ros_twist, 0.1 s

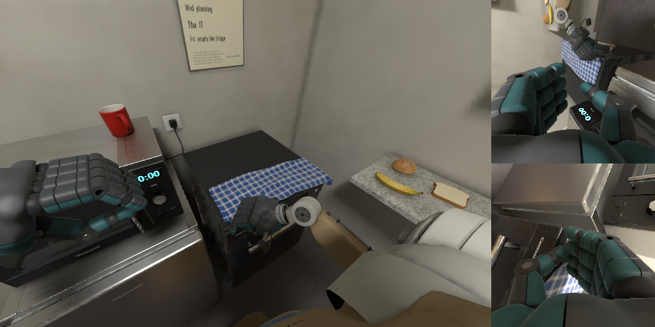R 411 -208 34, 62 53 -58, 46 36 81, 0, tips 0 -24 177, 43 -4 181, 14 -4 181, -14 -4 181, -43 -4 181. L 391 49 340, 8 -85 -52, -9 51 -86, 26, tips 0 27 180, 43 -24 183, 14 -24 183, -14 -24 183, -43 -24 183. Head -31 39. Camera 89 -45 604, 66 -41 -63, -52 -85 0

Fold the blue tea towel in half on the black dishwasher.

right_twist: {linear: {x: 0.000, y: 0.000, z: 0.000}, angular: {x: 0.00, y: 0.00, z: 0.00}}
right_gripper: {position: 0.000}
right_thumb: {thumb_x: 0.000, thumb_y: 0.000, thumb_z: 0.000}
right_index: {index_x: 0.000, index_y: 0.000, index_z: 0.000}
right_middle: {middle_x: 0.000, middle_y: 0.000, middle_z: 0.000}
right_ring: {ring_x: 0.000, ring_y: 0.000, ring_z: 0.000}
right_little: {little_x: 0.000, little_y: 0.000, little_z: 0.000}
left_twist: {linear: {x: 0.000, y: 0.000, z: 0.000}, angular: {x: 0.00, y: 0.00, z: 0.00}}
left_gripper: {position: 0.026}
left_thumb: {thumb_x: 0.000, thumb_y: 0.000, thumb_z: 0.000}
left_index: {index_x: 0.000, index_y: 0.000, index_z: 0.000}
left_middle: {middle_x: 0.000, middle_y: 0.000, middle_z: 0.000}
left_ring: {ring_x: 0.000, ring_y: 0.000, ring_z: 0.000}
left_little: {little_x: 0.000, little_y: 0.000, little_z: 0.000}
head: {pan: 0.00, tilt: 0.00}
